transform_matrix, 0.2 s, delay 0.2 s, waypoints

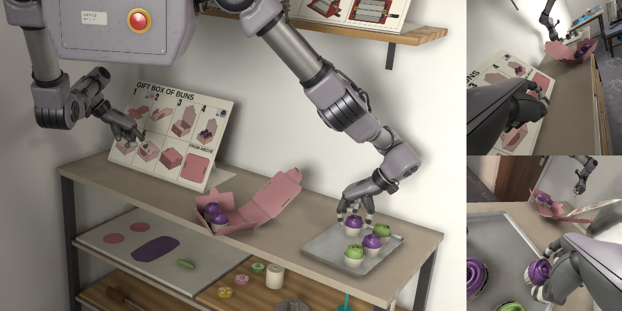R 270 -550 34, 0 0 -100, 26 97 0, 29, tips 14 14 124, 23 74 125, 5 44 69, -11 41 61, -27 38 55. L 461 142 116, -2 -12 -99, -16 98 -12, 0, tips 33 -78 95, 26 -110 121, 5 -40 63, -11 -38 58, -27 -36 55. Base. Camera -1162 -341 764, 93 9 -36, 11 -99 4
right matrix: -0.966 0.259 0.002 0.270 0.259 0.966 0.000 -0.550 -0.002 0.001 -1.000 0.034; gripper: 0.029; thumb: 0.014 0.014 0.124; index: 0.023 0.074 0.125; middle: 0.005 0.044 0.069; ring: -0.011 0.041 0.061; little: -0.027 0.038 0.055
left matrix: -0.986 -0.163 -0.021 0.461 -0.160 0.979 -0.124 0.142 0.041 -0.119 -0.992 0.116; gripper: 0.000; thumb: 0.033 -0.078 0.095; index: 0.026 -0.110 0.121; middle: 0.005 -0.040 0.063; ring: -0.011 -0.038 0.058; little: -0.027 -0.036 0.055
base: 0.000 0.000 0.000

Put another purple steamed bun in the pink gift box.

right matrix: -0.967 0.253 -0.001 0.268 0.253 0.967 -0.003 -0.530 0.000 -0.003 -1.000 0.104; gripper: 0.015; thumb: 0.015 0.019 0.124; index: 0.022 0.069 0.125; little: -0.027 0.037 0.057
left matrix: -0.986 -0.163 -0.022 0.461 -0.160 0.979 -0.124 0.141 0.041 -0.119 -0.992 0.116; thumb: 0.033 -0.079 0.095; ring: -0.012 -0.037 0.059
base: 0.000 0.000 -0.001
